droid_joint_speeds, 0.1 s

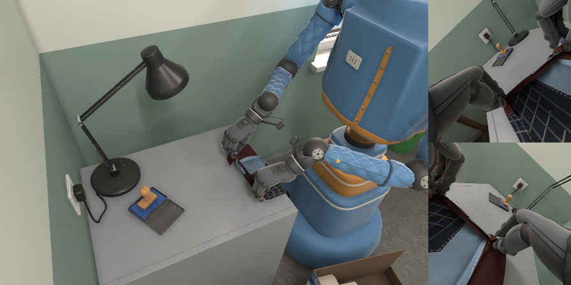R joints 29 13 -44 94 -6 -62 41, 567 -63 52, 23 3 -97, 96 14 23, 0, tips 16 37 124, 24 51 125, 6 49 125, -13 47 121. L joints 24 17 -36 98 -2 -59 34, 568 120 51, 22 -3 -97, -96 13 -23, 0, tips 15 -37 125, 24 -49 125, 6 -49 125, -13 -48 121. Torso joints 335. Camera 939 585 824, -30 -65 -69, -91 41 1

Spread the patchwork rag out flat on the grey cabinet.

[0.26, -0.13, 0.01, -0.52, -0.02, 0.34, 0.01, 1.00, 0.000, 0.000, 0.000, 0.000, 0.000, 0.000, 0.000, 0.000, 0.000, 0.000, 0.000, 0.000, 0.25, -0.11, 0.03, -0.51, 0.02, 0.41, -0.02, 1.00, 0.000, 0.000, 0.000, 0.000, 0.000, 0.000, 0.000, 0.000, 0.000, 0.000, 0.000, 0.000, 0.000]
